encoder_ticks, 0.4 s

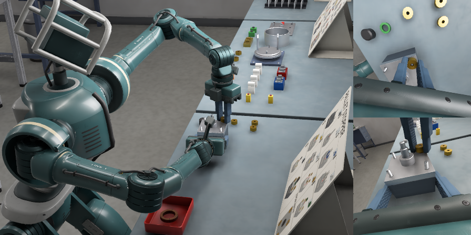R joints 83 11 -101 93 -37 10 -63, 397 219 28, -5 96 -29, 100 5 0, 84. L joints -48 124 53 109 111 -82 -74, 425 280 71, 0 0 -100, 88 -47 0, 20. Torso joints 279. Base. Camera 798 -1342 943, -28 84 -46, 96 28 -7
2995,2173,895,3109,1630,2162,1330,84,1501,3463,2650,3284,3313,1110,1210,20,279,0,0,2048

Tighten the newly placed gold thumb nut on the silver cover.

2999,2174,891,3112,1630,2158,1332,74,1496,3461,2657,3282,3311,1104,1108,0,279,0,0,2048
